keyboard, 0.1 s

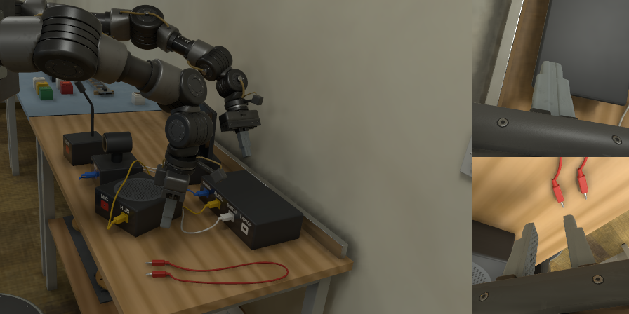R -88 522 890, -15 99 -2, 4 -1 -100, 30. L 90 499 1258, 30 82 -49, -85 0 -53, 0. Base. Camera 635, 4 38 92, 99 -12 0

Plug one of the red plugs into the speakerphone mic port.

R> a1 f6 s3 q1
